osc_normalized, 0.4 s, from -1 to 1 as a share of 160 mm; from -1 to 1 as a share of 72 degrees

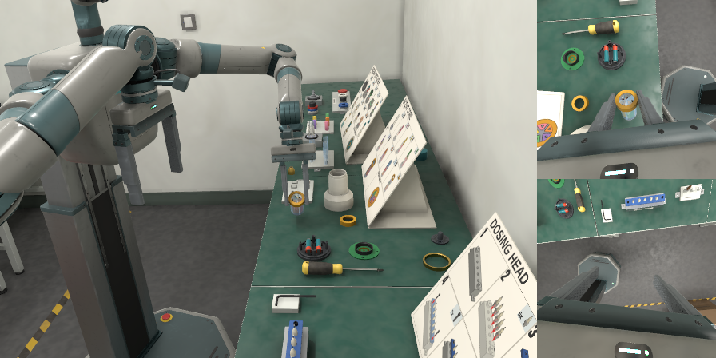R 414 -319 377, 0 0 -100, 0 -100 0, 128. L 516 169 82, 15 -39 -91, -93 -37 0, 46. Base. Camera 963 -1026 780, -37 82 -44, 93 37 -9

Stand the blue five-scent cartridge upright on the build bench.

[-0.001, 0.005, 0.002, 0.000, 0.000, 0.000, -1.00, -0.128, 0.053, 0.052, -0.253, -0.095, -0.004, 0.43, 0.000, 0.000, 0.000]
